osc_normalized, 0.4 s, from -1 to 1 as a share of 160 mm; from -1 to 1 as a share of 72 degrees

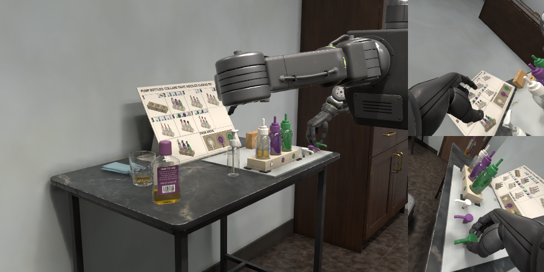R 405 -302 48, 0 -1 -100, 57 82 -1, 14, tips 13 25 104, 20 51 106, 5 52 105, -8 33 50, -17 34 45. L 475 140 222, 48 -43 -77, -57 52 -64, 25, tips 6 -21 104, 17 -79 105, 5 -37 53, -9 -36 47, -18 -35 42. Base. Camera -310 1153 397, 65 -73 -20, -75 -66 -1

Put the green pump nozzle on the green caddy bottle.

[0.063, 0.290, 0.398, 0.002, 0.010, -0.001, 1.00, -0.006, -0.030, 0.006, 0.000, 0.016, 0.001, 0.001, 0.015, 0.005, 0.001, 0.006, -0.013, -0.003, -0.002, -0.010, 0.000, -0.002, 0.000, 0.000, 0.000, 0.000, 0.39, 0.000, 0.000, 0.000, 0.000, 0.000, 0.000, 0.000, 0.000, 0.000, 0.000, 0.000, 0.000, 0.000, 0.000, 0.000, 0.000, 0.000, 0.000]
